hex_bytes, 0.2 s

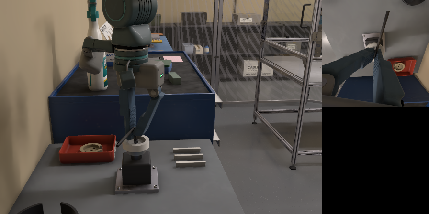R -57 274 609, 0 100 0, -95 0 31, 4. Camera 392, 0 34 94, 100 0 0

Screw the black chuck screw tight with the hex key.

7F58118017F67FDD18FFF
